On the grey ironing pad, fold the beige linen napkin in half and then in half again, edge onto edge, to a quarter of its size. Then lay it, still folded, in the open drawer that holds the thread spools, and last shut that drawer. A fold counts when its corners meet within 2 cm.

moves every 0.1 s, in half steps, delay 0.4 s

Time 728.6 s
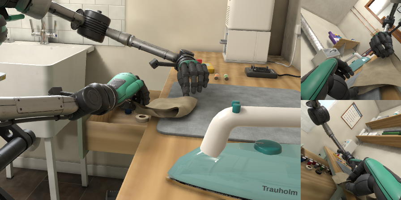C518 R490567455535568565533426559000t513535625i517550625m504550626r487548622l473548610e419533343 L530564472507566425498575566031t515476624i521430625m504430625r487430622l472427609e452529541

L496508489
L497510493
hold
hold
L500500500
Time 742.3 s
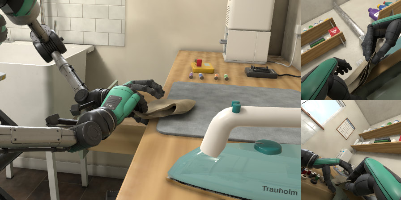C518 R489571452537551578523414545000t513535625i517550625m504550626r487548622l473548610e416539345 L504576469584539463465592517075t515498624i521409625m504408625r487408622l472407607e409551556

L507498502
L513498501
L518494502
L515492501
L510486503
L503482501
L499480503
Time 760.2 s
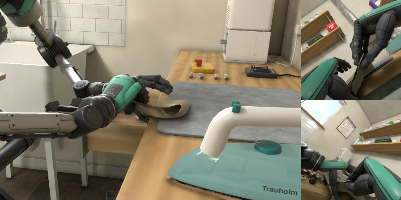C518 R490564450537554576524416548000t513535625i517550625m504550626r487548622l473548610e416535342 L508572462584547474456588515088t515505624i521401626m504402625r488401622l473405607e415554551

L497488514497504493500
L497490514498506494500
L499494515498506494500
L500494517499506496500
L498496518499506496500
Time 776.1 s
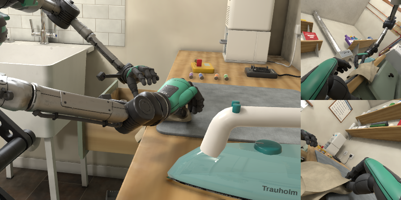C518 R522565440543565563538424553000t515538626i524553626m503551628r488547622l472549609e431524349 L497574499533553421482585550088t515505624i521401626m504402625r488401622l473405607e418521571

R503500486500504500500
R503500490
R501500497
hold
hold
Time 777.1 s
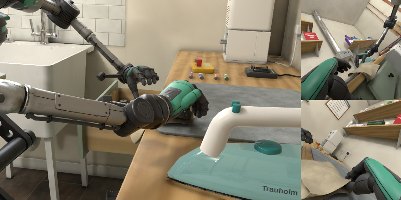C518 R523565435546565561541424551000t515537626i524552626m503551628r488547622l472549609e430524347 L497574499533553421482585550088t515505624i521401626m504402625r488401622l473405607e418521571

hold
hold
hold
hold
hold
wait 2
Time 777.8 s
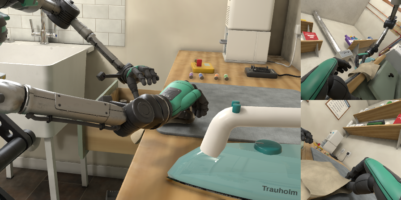C518 R523565435546565561541424551000t515537626i524552626m503551628r488547622l472549609e430524347 L497574499533553421482585550088t515505624i521401626m504402625r488401622l473405607e418521571

hold
hold
hold
hold
hold
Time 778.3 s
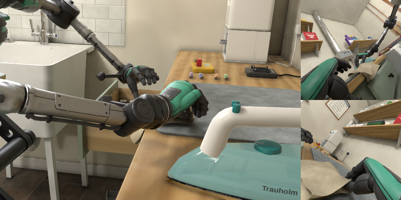C518 R523565435546565561541424551000t515537626i524552626m503551628r488547622l472549609e430524347 L497574499533553421482585550088t515505624i521401626m504402625r488401622l473405607e418521571

hold
hold
hold
hold
hold
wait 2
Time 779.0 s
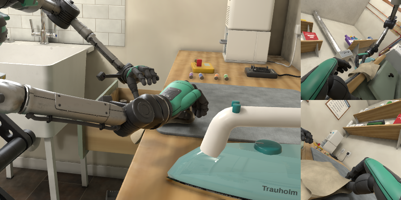C518 R523565435546565561541424551000t515537626i524552626m503551628r488547622l472549609e430524347 L497574499533553421482585550088t515505624i521401626m504402625r488401622l473405607e418521571

hold
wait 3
R494500500
R488498502
R486500503
R486500503
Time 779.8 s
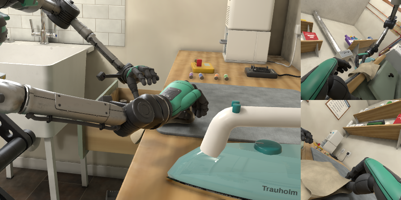C518 R523565435546565561541424551000t515537626i524552626m503551628r488547622l472549609e430524347 L497574499533553421482585550088t515505624i521401626m504402625r488401622l473405607e418521571

R486500503
R486498503
R486498503
R486498503
hold
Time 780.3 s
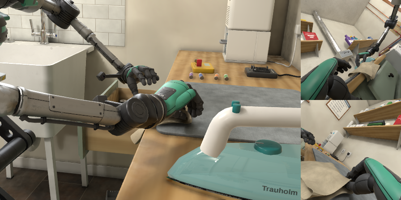C518 R521566435546565560541424551000t515537626i524552626m503551628r488547622l472549609e428525346 L497574499533553421482585550088t515505624i521401626m504402625r488401622l473405607e418521571

R496500501
hold
hold
hold
hold
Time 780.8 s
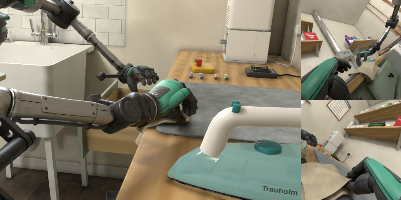C518 R518565436546565560541424551000t515537626i524552626m503551628r488547622l472549609e426526344 L497574498533553421482585550088t515505624i521401626m504402625r488401622l473405607e419521571

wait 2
L503478501503502501500t500496500i500503500m500504500r500503500l500505502
L507456502505504502500t500491500i500508500m500510500r500508500l500510502
L510438503507506502500t500488500i500511500m500513500r500512500l500513502
L511434500507508502500t500488500i500511500m500512500r500512500l500510500
L521434494507510502500t500488500i500511500m500512500r500512500
L532444484508512504500t500489500i500511500m500512500r500512500l499500499
L545464472507514502500t500491500i500510500m500505500r500505500l499503500
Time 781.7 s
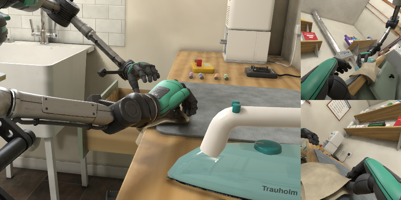C518 R518565436546565561541424551000t515537626i524552626m503551628r488547622l472549609e426526344 L498570499531554422482584551079t515500624i521406626m504407625r488405622l473411609e418518572

L555482464507516502500t500497500i500505500m500504500r500505500
L559496459506516500500t500497500i500503500l500503500
L559500459504514500500t500497499i500503499r500503500
L559502459504512500500t500499500i500501500
L557502459506512500500t500495499i500503499m500501500
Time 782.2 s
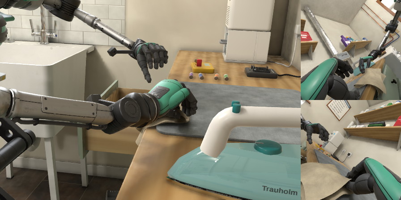C518 R518565436546565560540424551000t515537626i524552626m503551628r488547622l472549609e426526344 L504556496523560423485580558043t515482624i521424626m504425625r488423622l472421609e421516572

L555504460506512500500t500500501i501500500m500500501
L551502464504512500500t500501500
L542502469504510500500
L532502477504506500500t500501500i500499500m500500499
L518500487
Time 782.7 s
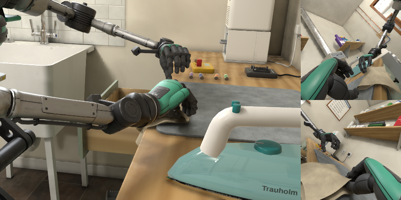C518 R518565436546565560541424551000t515537626i524552626m503551628r488547622l472549609e426526344 L520556485512563424493577563036t515479624i521428625m504427625r488426622l472425609e438525559

hold
hold
hold
L496504491502500499500
L492508479506500500500
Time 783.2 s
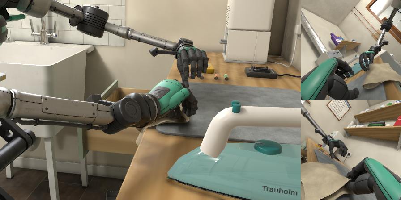C518 R518565436546565560541424551000t515537626i524552626m503551628r488547622l472549609e426526344 L529556479506566425497575566038t515480624i521427625m504427625r488426622l472425609e450526546

L488508474509500501500
L489506476509500501500e500488506
L489506476508500499500
L489506476508500499500
L489510476509500501500
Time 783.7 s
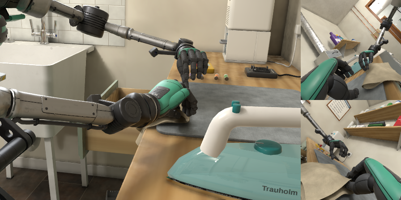C518 R518565436546565561541424551000t515537626i524552626m503551628r488547622l472549609e426526344 L529557477506568427497574568038t515480624i521427625m504427625r488426622l472425609e450526546

L492510478509500501500
L492512478
L493514481
L496518484
L498516490
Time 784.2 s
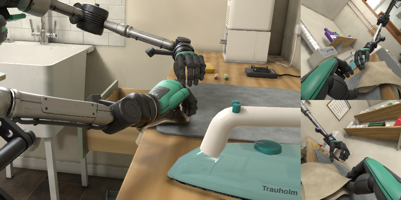C518 R518565436546565561541424551000t515537626i524552626m503551628r488547622l472549609e426526344 L526559471506573431497569573038t515480624i521427625m504427625r488426622l472425609e450524548

L498510494
hold
hold
hold
L500500500
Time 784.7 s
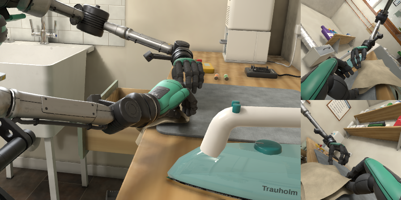C518 R518565436546565561541424551000t515537626i524552626m503551628r488547622l472549609e426526344 L525564466506575434496566575038t515480624i521427625m504427625r488426622l472425609e450526546

hold
hold
hold
hold
hold
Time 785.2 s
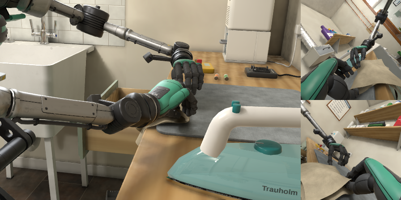C518 R518565436546565561541424551000t515537626i524552626m503551628r488547622l472549609e426526344 L525564466506575434496566575038t515480624i521427625m504427625r488426622l472425609e450526546

hold
L499500496
L498502494
L498502494
Lt501500500
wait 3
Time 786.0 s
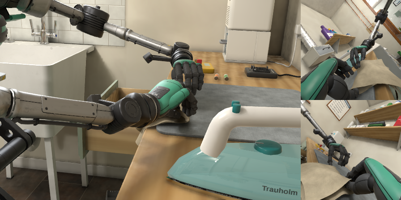C518 R518565436546565561541424551000t515537626i524552626m503551628r488547622l472549609e426526344 L525564465506575434496566575038t515479624i521427625m504427625r488426622l472425609e450526546

hold
L500500500
L500502500
hold
L500502500
L500502500
Lt500501500
L499504498
Lt499501500
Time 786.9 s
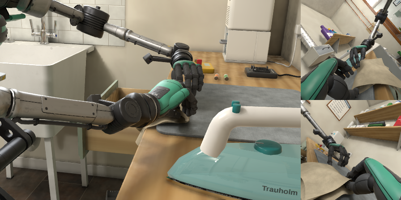C518 R518565436546565561541424551000t515537626i524552626m503551628r488547622l472549609e426526344 L525565465506575434496566575037t515479624i521427625m504427625r488426622l472425609e450526546

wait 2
L500502500t500503500
Lt500503501
hold
Lt499504501
L502502499
L506504498
L507504497t499505500
L510504498
L512504498
L512502498t498506501
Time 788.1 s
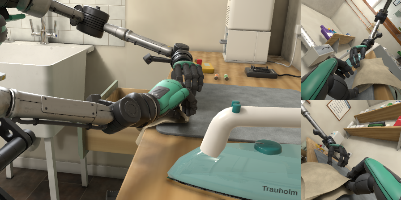C518 R518565436546565561541424551000t515537626i524552626m503551628r488547622l472549609e426526344 L525565465506575434496566575036t515478624i521427625m504427625r488426622l472425609e451527545

L512502498t497506501
L510502498
L510504498
L512504498t496506500
L510504498
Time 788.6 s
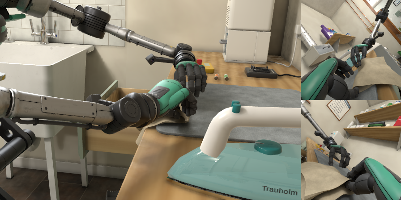C518 R517565436546565560540424551000t515537626i524552626m503551628r488547622l472549609e426526344 L527565465506575434496566575036t517478624i521427625m504427625r488426622l472425609e452527543

L506504500t495506500
hold
Lt495506501
hold
hold
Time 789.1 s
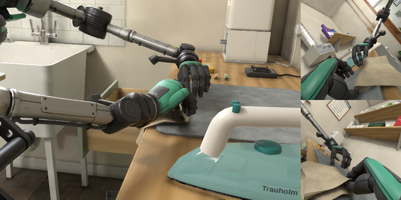C518 R517565436546565561540424551000t515537626i524552626m503551628r488547622l472549609e426526344 L529565464506575434496567575037t516479624i521427625m504427625r488426622l472425609e454527541

Lt496507500
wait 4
R503498501t502523491i497489495m501492495r500502500l500501501
R503496501t501511495i498498498m501500497r499508500l499507501
R503496503t500497498i499511500m501510498r500514500l500516501
R503496503t500491499i499513500m501511498r500517501l500513500
R503494503t500488500i498511499m501511499r500511500
R503494503t500493500i499504499m500505500l501505499
R503496503t500498500
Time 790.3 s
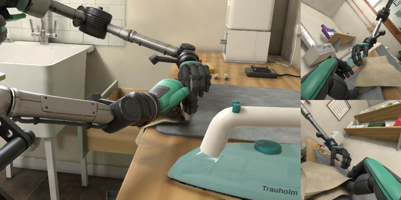C518 R518565436546565561540424551000t515539625i522554626m503554626r487552622l471553610e426526344 L529565464506575434496567575037t515479624i521427625m504427625r488426622l472425609e454527540

R503498503i500499500
hold
R503504501
R503506501
R500506500
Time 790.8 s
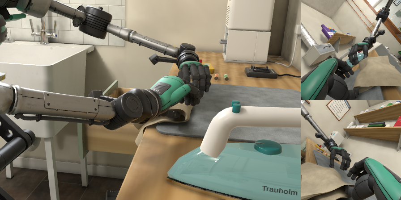C518 R518564437546565561540424551021t515529624i521565625m504565625r487566622l472567609e427525345 L529565464506575434496567575037t515479624i521427625m504427625r488426622l472425609e454527540

R500504500
hold
hold
hold
hold
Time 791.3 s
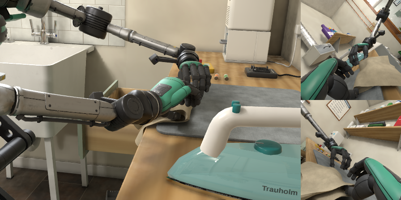C518 R518564437546565561540424551020t515529624i521565625m504565625r487566622l473567609e427526345 L529565464506575434496567575037t515479624i521427625m504427625r488426622l472425609e454527540

R500502500 Lt497507500
R500504500
R500506500
R501504502 Lt497507501
R501504502
R500504500
R502506499
R502506499
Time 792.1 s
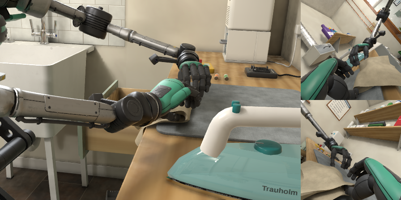C518 R518565437546565560540424551020t515529624i521565625m504565625r487566622l473567609e427526345 L530565464506575434496567575037t515479624i521427625m504427625r488426622l472425609e454527540

hold
R500504500
hold
Lt498508500
hold
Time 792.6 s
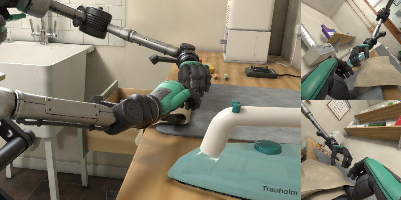C518 R518566437546565561540424551020t515529624i521565625m504565625r487566622l473567609e427527346 L530565464506575434496567575037t515479625i521427625m504427625r488426622l472425609e454527540

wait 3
R501502502
R501504502t500499501 Lt498507501
R500506500
R502506499
R502506499
R503506501t500496500
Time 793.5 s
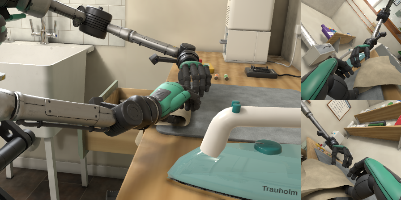C518 R518567437546565561540424551020t515530624i521565625m504565625r487566622l473567609e427527346 L530565464506575434496567575038t515480624i521427625m504427625r488426622l472425609e454527540

Rt500495501
R501506502
Rt500494501
Lt499507500
Rt500493501
Rt500492501
R503506501t500492502 L503506501
R504506500t500491502 L504506500
R506506500 L506506500
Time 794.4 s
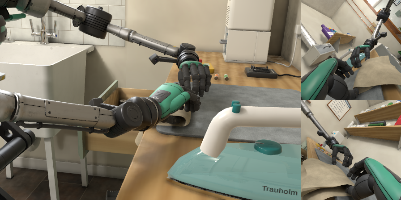C518 R518567437546565561540424551018t515531624i521565625m504565625r487566622l473567609e427527346 L530565464506575434496567575038t515480624i521427625m504427625r488426622l472425609e454527540

R510506498t499491502 L508506499
R513508500 L508506499
R515508499 L511506500t497506500
R515508499t497491501 L513506500
R515508499 L513506500
R515508499t496490501 L510506498t496505500
R514508497t495491501 L510506498t495505501
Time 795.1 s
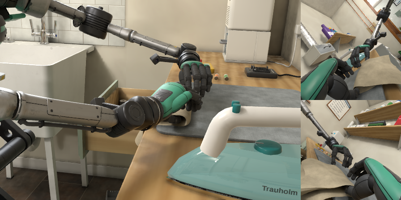C518 R519567437546565561540424551019t517530624i521565625m504565625r487566622l473567609e428527347 L530565464506575434496567575039t517480624i521427625m504427625r488426622l472425609e454527539

R514508497t495491501 L512506498t495505501
R514510497t495491501 L513506500
R514510497t495491501 L511506500t495505500
R512508498 L508506499
R510508498t494490501
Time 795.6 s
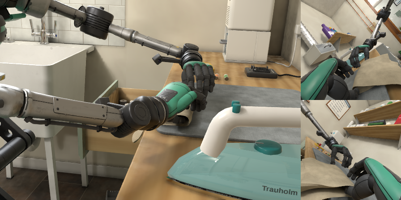C518 R522567437546565561540424551020t517529624i521565625m504565625r487566622l473567609e430526348 L532565464506575434496567575038t516480624i521427625m504427625r488426622l472425609e456527537

hold
hold
Rt494490501
hold
Lt497505500
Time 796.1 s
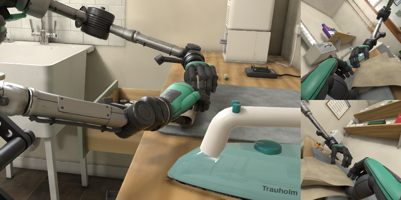C518 R524567437546565561540424551020t516529624i521565625m504565625r487566622l473567609e431525349 L534565464506575434496567575037t514479624i521427625m504427625r488426622l472425609e457527535

Rt494490501
L502506499t498505500
L498504501t498505501
L496504501
L494506502
L494506500t501505500
L494506500
L494504500t504506500
L494504502t505506501
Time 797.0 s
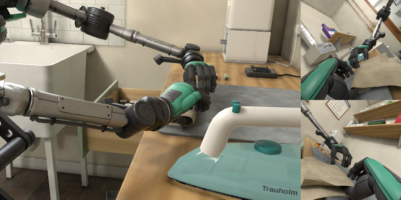C518 R524567437546565561540424551020t515529624i521565625m504565625r487566622l473567609e431526349 L533565464506575434496567575037t512479624i521427625m504427625r488426622l472425609e456527536

Rt494489501 L494506502
Lt504505501
Lt504505501
Lt504505501
Lt504505501
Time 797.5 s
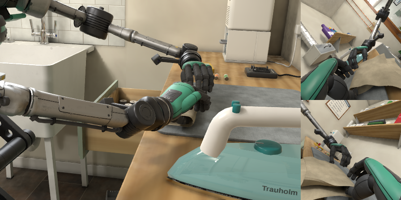C518 R524567437546565561540424551020t515529624i521565625m504565625r487566622l473567609e431525349 L531565464506575434496567575038t513480624i521427625m504427625r488426622l472425609e455527538

Lt504505501
Rt495489502 Lt504505501
Lt504505501
L501504497
R509510496 L502500499
R511510496 L504498500
R514508497 L505496502
R514508497 L505496509
R514508497t495489500 L506496515t499502499
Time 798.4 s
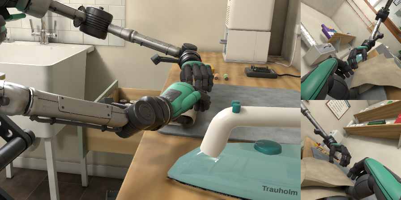C518 R524567437546565561540424551020t515529625i521565625m504565625r487566622l473567609e431525349 L531565464506575434497566575038t516480625i521427625m504427625r488426622l472425609e455527539

R513508495 L506496521t497498499
R511506496 L506494528t497496499
R509502496 L504492535
R507500495 L499488537
R505500496t496492501 L493484537
